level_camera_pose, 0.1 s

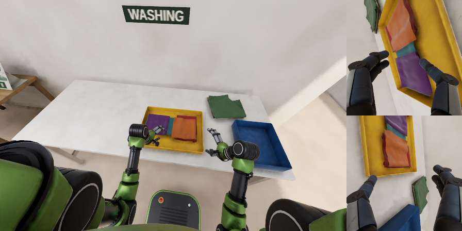R 213 651 316, -34 55 76, 8 -79 60, 120, tips 0 -69 145, 12 68 146, -12 68 146. L -86 721 404, 54 63 56, -43 78 -46, 65, tips 0 42 146, 12 -40 147, -12 -40 147. Base. Head 8 52. Camera 861, 0 79 61, 100 0 0
R553663329466555576508421560120t500500500i500500500m500500500 L478680351554563556457578454065t500500500i500500500m500500500 B500500500 E500500

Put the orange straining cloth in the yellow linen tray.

R553663329466555576508421560123t500499500i500502500m500502500 L473677349553559561464581453079t500511500i500489500m500489500
